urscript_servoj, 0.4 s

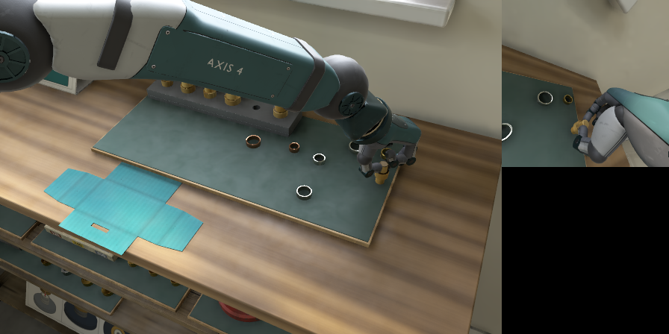R joints 30 52 71 21 0, 694 -346 39, 0 0 -100, 87 -49 0, 2, tips 18 33 106, 19 57 108, 6 44 71. Torso joints 480. Camera 170 -525 584, 53 46 -71, 62 -79 -5
servoj([0.5204, 0.9008, 1.2332, 0.3623, -0.0037])
rq_move(249)
set_thumb([0.018, 0.033, 0.106])
set_index([0.019, 0.057, 0.108])
set_middle([0.006, 0.044, 0.071])
set_torso([0.480])

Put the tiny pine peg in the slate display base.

servoj([0.4784, 0.7873, 1.2850, 0.4223, -0.0029])
rq_move(255)
set_thumb([0.018, 0.035, 0.104])
set_index([0.019, 0.053, 0.106])
set_middle([0.006, 0.044, 0.067])
